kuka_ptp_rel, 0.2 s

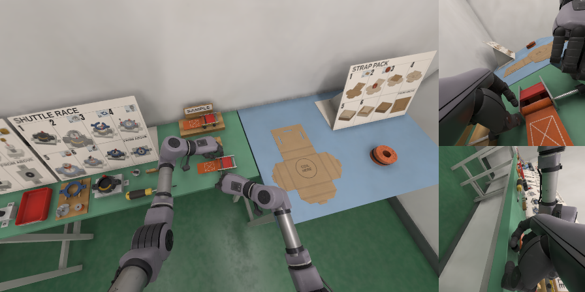R joints -13 3 105 -131 56 79, 418 -83 3, 57 3 -82, 19 97 16, 14, tips 15 26 108, 23 67 110, 5 43 74, -11 40 66, -27 38 59. L joints 30 -8 49 -126 75 93, 538 -65 23, -3 -40 -92, -18 90 -39, 4, tips 15 -33 124, 22 -60 125, 5 -43 74, -11 -40 66, -27 -38 59. Torso joints 498. Base. Head -11 63. Camera 222 -12 741, 45 -9 -89, -19 -98 0

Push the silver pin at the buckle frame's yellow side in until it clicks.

R: PTP_REL {A1 0.90, A2 0.25, A3 -0.74, A4 0.15, A5 0.09, A6 0.16}
R: GRIP(13.8)
L: PTP_REL {A1 -0.40, A2 -0.05, A3 0.56, A4 -0.10, A5 0.10, A6 0.13}
L: GRIP(4.4)
